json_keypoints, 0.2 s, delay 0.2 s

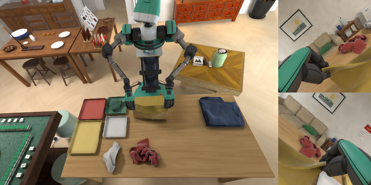R 722 -155 184, 46 8 -88, 87 15 47, 0, tips 14 38 125, 20 50 125, 3 47 125, -12 47 121, -27 49 109. L 721 103 186, 47 -7 -88, -87 12 -47, 0, tips 15 -36 125, 23 -50 126, 3 -51 125, -12 -47 122, -28 -49 109. Base. Camera 1280 -20 1108, -61 -8 -79, -1 100 -9
{"right": {"points": [666.0, -164.8, 289.9, 712.9, -156.5, 179.3, 730.2, -153.4, 188.7], "thumb": [14.3, 37.5, 124.6], "index": [20.3, 49.9, 125.5], "middle": [3.1, 46.6, 124.9], "ring": [-12.2, 47.0, 121.4], "little": [-27.2, 49.0, 108.9]}, "left": {"points": [665.3, 111.3, 291.4, 712.5, 104.6, 180.9, 729.9, 102.1, 190.3], "thumb": [15.1, -35.8, 125.3], "index": [23.0, -50.3, 125.6], "middle": [3.0, -51.2, 125.4], "ring": [-12.2, -46.8, 121.9], "little": [-28.0, -49.1, 108.7]}, "base": [0.0, 0.0, 0.000]}

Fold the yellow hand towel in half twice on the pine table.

{"right": {"points": [622.4, -165.2, 279.8, 672.4, -156.3, 170.7, 689.5, -153.3, 180.6], "thumb": [17.2, 59.6, 115.9], "index": [19.3, 38.0, 120.6], "middle": [4.2, 41.7, 122.3], "little": [-27.1, 48.9, 108.9]}, "left": {"points": [621.6, 111.2, 281.8, 672.7, 104.3, 173.0, 689.9, 101.8, 183.1], "thumb": [17.8, -60.4, 115.7], "index": [19.7, -36.7, 119.6], "middle": [4.1, -45.3, 122.7], "ring": [-12.2, -47.5, 121.9], "little": [-27.8, -49.0, 108.7]}, "base": [-0.2, 0.0, 0.000]}
